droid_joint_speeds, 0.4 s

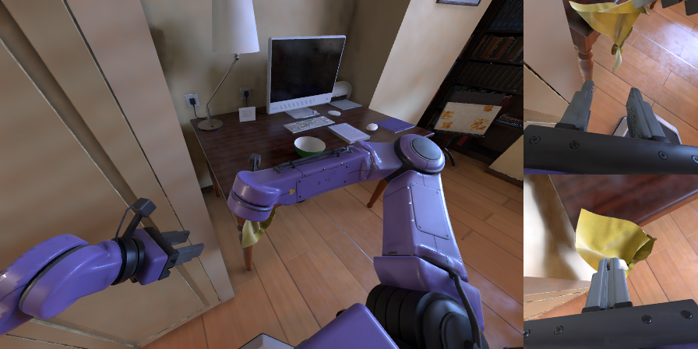R joints 117 50 83 136 35 117 62, 441 -159 115, 58 -19 -79, -31 -95 0, 2. L joints 90 57 106 139 67 67 4, 385 19 118, 31 -64 -70, -90 -44 0, 44. Torso joints 538. Camera 126 -38 504, 68 -34 -65, -45 -89 0

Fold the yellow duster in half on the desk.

[0.00, 0.00, 0.00, 0.00, 0.00, 0.00, 0.00, 1.00, 0.00, 0.00, 0.00, 0.00, 0.00, 0.00, 0.00, 0.53, 0.000]
